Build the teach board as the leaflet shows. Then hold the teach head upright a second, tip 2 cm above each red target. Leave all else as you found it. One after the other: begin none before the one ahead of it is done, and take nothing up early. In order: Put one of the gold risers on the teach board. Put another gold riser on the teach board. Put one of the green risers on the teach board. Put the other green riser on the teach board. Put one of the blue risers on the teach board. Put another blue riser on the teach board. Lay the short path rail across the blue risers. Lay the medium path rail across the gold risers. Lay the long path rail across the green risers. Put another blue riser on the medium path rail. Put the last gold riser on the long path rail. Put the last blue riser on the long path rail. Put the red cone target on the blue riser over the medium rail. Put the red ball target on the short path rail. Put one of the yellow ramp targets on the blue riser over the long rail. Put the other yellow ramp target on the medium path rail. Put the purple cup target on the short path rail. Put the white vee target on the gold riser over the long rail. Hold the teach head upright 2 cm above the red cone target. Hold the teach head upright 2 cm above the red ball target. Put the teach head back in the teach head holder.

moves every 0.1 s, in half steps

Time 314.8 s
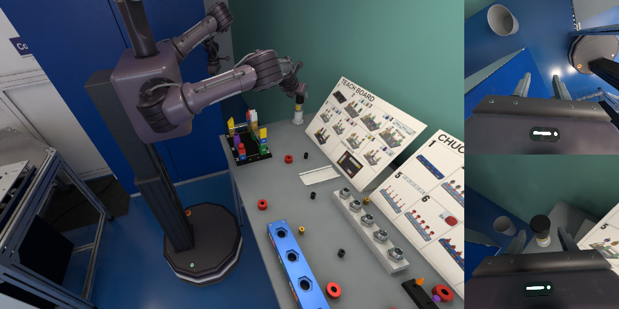C541 R568640503545570555578500437066e512565399 L461650583499600500477499403045e481549518

R464442452
R462444436497502502500
R464452422494504505500
R468466411492506509500e487460440
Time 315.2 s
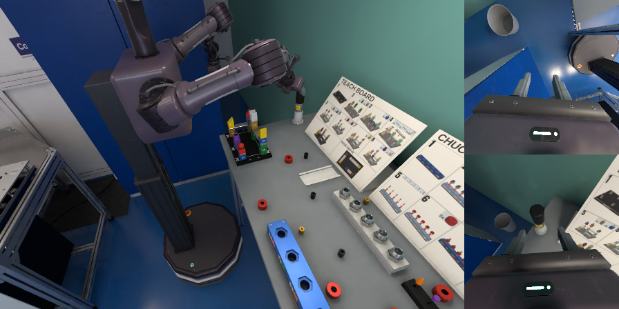C541 R560629488544573552577500436066e511555385 L460650583499600500477499403045e481549518

R474478402488508511500
R476482398488508511500
R474480399488508511500
R473480400488508511500
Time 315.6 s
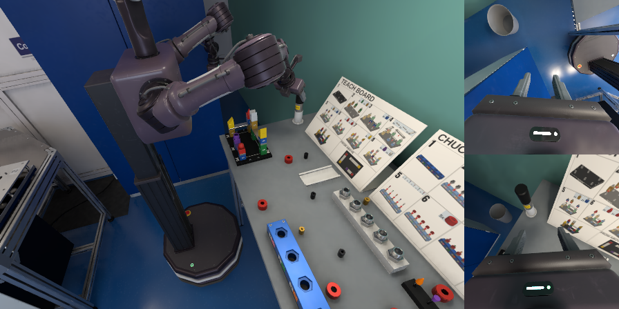C541 R555625467541580543573500431066e507548369 L461650583499600500477499403045e480549518

R473484400488508511500
R475490401488508511500e473484445
R477494400488510511500
R478498401488510511500
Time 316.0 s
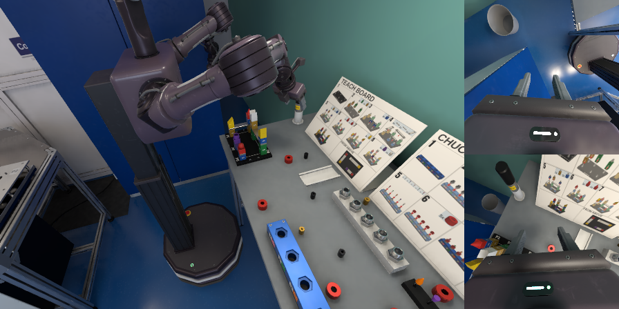C541 R550622446537586534568500427066e501544355 L461650583499600500477499403045e481549518

R480504400490508513500
R479506398490508513500
R476508398490508513500e467506450
R475508401490510513500
